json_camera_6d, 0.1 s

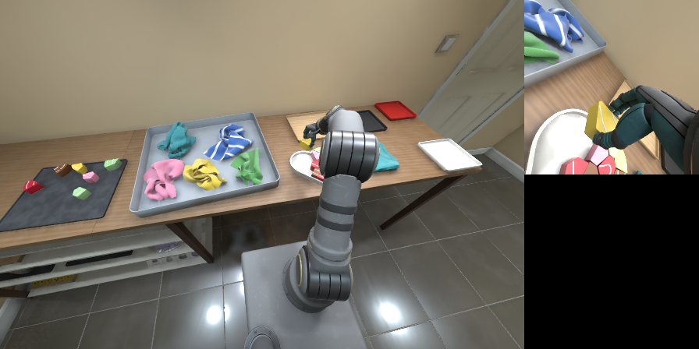R 208 -147 783, 0 62 79, -25 -76 60, 37, tips 13 13 105, 18 63 106, 4 62 106. Base. Head -10 52. Camera 677, 0 -62 -79
{"arm": {"position": [0.208, -0.147, 0.783], "rotation": [-0.967, 0.197, -0.161, -0.255, -0.760, 0.598], "gripper": 0.037, "thumb": [0.013, 0.013, 0.105], "index": [0.018, 0.063, 0.106], "middle": [0.004, 0.062, 0.106]}, "base": [0.000, 0.000, 0.000], "head": [-0.175, 0.907]}

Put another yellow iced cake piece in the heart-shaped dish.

{"arm": {"position": [0.242, -0.128, 0.820], "rotation": [-0.935, 0.274, -0.226, -0.355, -0.740, 0.571], "gripper": 0.022, "thumb": [0.013, 0.019, 0.104], "index": [0.017, 0.060, 0.105], "middle": [0.004, 0.059, 0.104]}, "base": [0.000, 0.000, 0.000], "head": [-0.176, 0.906]}
